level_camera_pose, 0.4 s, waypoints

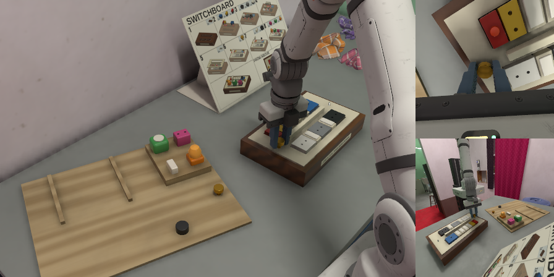R 175 712 882, -1 100 1, 90 0 44, 24. Base. Camera 788, -1 62 78, 100 1 0
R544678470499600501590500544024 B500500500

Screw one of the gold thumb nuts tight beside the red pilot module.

R544678470499600500577500564039 B499500500
